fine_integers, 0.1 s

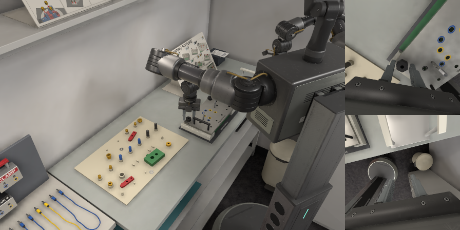R 428 -252 201, 0 0 -100, 50 -87 0, 44. L 468 255 69, 0 0 -100, -56 -83 0, 38. Base. Camera -552 832 1043, 70 -33 -63, -43 -90 0
42774,-25195,20053,30333,8111,-21,4381,46828,25491,6863,-30019,9162,-17,3765,0,0,0

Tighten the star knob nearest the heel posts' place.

42749,-25217,20047,30336,8112,-19,4381,46844,25488,6848,-30018,9142,-20,4534,0,1,3
